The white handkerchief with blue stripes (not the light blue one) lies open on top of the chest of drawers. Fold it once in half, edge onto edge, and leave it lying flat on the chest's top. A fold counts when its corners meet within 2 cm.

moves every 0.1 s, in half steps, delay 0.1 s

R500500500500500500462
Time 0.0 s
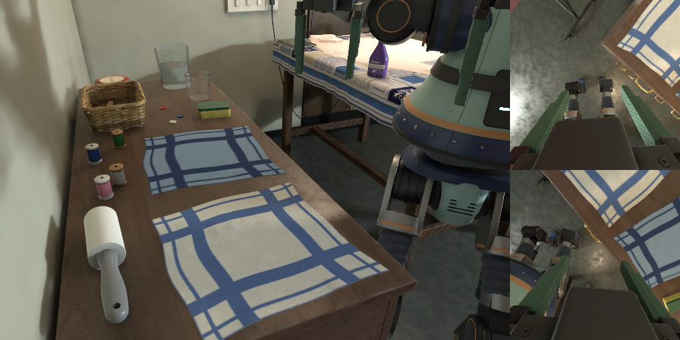C530 R530546412500600501408500540080e509501478 L573539351500600500408500540080e644487350

L509500505
L524500511
L540500520
L553498526
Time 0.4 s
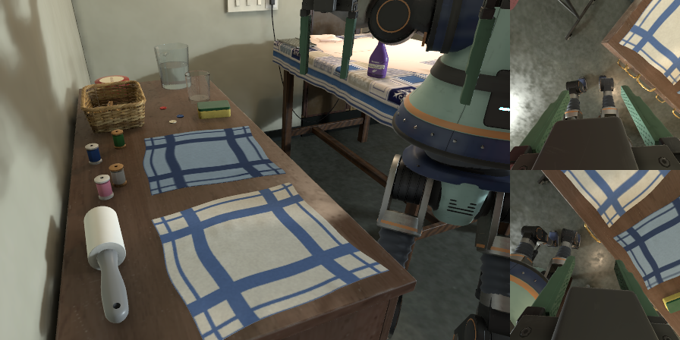C530 R530547412500600501408500540057e509501478 L577540353500600500408500540080e646487349

L555498526
L551500525
L538500519
L529500515
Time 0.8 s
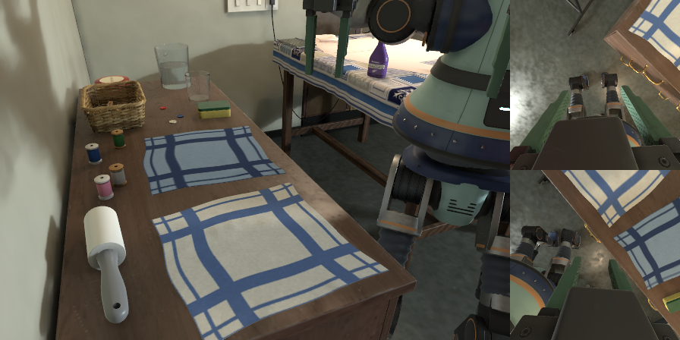C530 R530546412500600501408500540042e509501478 L588539358500600500408500540080e657484346

L518500509
L508500502
L502500501
hold
hold
